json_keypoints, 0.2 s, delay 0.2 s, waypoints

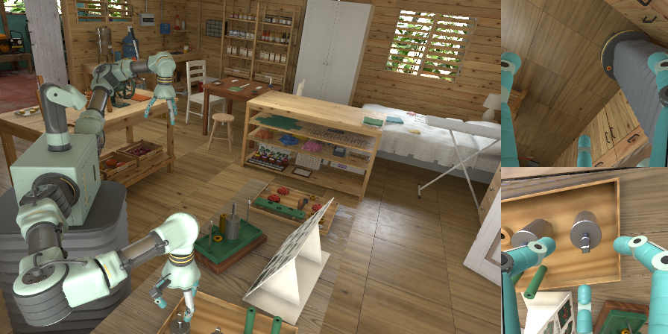R 408 -433 195, 1 -1 -100, -35 94 -1, 74, tips 0 -44 146, 39 22 147, -39 23 147. L 329 439 413, 0 0 -100, 44 -90 0, 142, tips 0 82 147, 71 -41 147, -71 -41 147. Base. Camera 400 -1075 910, 21 88 -43, 98 -18 10
{"right": {"points": [407.0, -432.4, 314.6, 424.5, -477.0, 195.0, 391.5, -389.5, 194.1], "thumb": [0.0, -44.3, 146.3], "index": [39.0, 22.2, 146.7], "middle": [-39.1, 22.7, 146.6]}, "left": {"points": [329.8, 438.8, 533.4, 365.2, 366.3, 413.1, 293.4, 511.6, 413.6], "thumb": [0.0, 82.0, 146.6], "index": [71.1, -41.1, 146.5], "middle": [-71.1, -41.1, 146.5]}, "base": [0.0, 0.0, 0.000]}

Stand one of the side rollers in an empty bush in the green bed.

{"right": {"points": [405.6, -432.6, 305.3, 423.3, -477.4, 185.7, 390.2, -389.3, 184.9], "thumb": [0.0, -44.6, 146.3], "index": [39.3, 22.3, 146.7], "middle": [-39.4, 22.9, 146.6]}, "left": {"points": [328.3, 438.1, 533.9, 363.7, 365.5, 413.7, 291.9, 510.8, 414.1]}, "base": [-0.1, 0.1, -0.001]}
